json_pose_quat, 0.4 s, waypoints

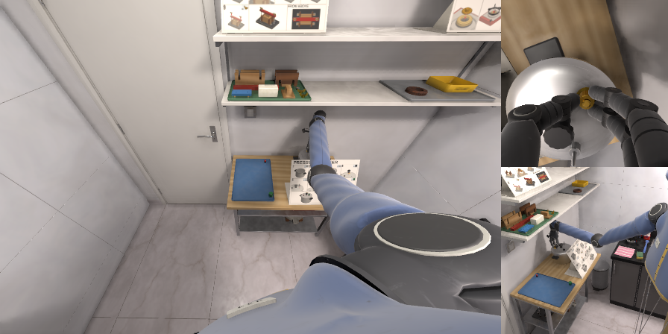R 826 -871 172, 1 0 -100, 62 -78 1, 10, tips 0 -17 176, 15 15 177, -15 16 177. Base. Head -26 44. Camera 131 -46 951, 64 -31 -70, -44 -90 0
{"arm": {"position": [0.826, -0.871, 0.172], "rotation": [0.002, 0.944, 0.329, 0.003], "gripper": 0.010, "thumb": [0.000, -0.017, 0.176], "index": [0.015, 0.015, 0.177], "middle": [-0.015, 0.016, 0.177]}, "base": [0.000, 0.000, 0.000], "head": [-0.452, 0.769]}

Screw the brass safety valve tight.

{"arm": {"position": [0.827, -0.871, 0.172], "rotation": [0.001, 0.979, 0.204, 0.003], "gripper": 0.000, "thumb": [0.000, 0.004, 0.166], "index": [0.015, 0.000, 0.171], "middle": [-0.015, 0.001, 0.171]}, "head": [-0.450, 0.769]}
